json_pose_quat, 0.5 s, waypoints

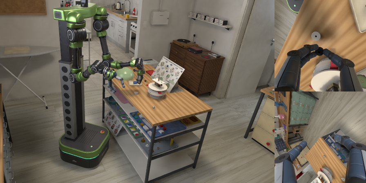R 505 -362 327, 62 -12 -78, -78 -1 -62, 72, tips 0 -45 145, 12 44 147, -12 44 147. L 516 230 123, -1 -7 -100, 21 98 -7, 13, tips 0 15 144, 12 -13 145, -12 -16 146. Base. Camera 1010 -1755 1093, -22 86 -47, 95 29 9
{"right": {"position": [0.505, -0.362, 0.327], "rotation": [0.192, -0.654, 0.678, -0.273], "gripper": 0.072, "thumb": [0.000, -0.045, 0.145], "index": [0.012, 0.044, 0.147], "middle": [-0.012, 0.044, 0.147]}, "left": {"position": [0.516, 0.230, 0.123], "rotation": [0.001, -0.105, -0.994, 0.035], "gripper": 0.013, "thumb": [0.000, 0.015, 0.144], "index": [0.012, -0.013, 0.145], "middle": [-0.012, -0.016, 0.146]}, "base": [0.000, 0.000, 0.000]}

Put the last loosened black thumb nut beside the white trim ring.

{"right": {"gripper": 0.073, "middle": [-0.012, 0.045, 0.147]}, "left": {"position": [0.439, 0.228, 0.051], "rotation": [0.005, -0.183, -0.982, 0.038], "gripper": 0.000, "thumb": [0.000, 0.000, 0.138], "index": [0.012, -0.001, 0.141], "middle": [-0.012, -0.001, 0.140]}}
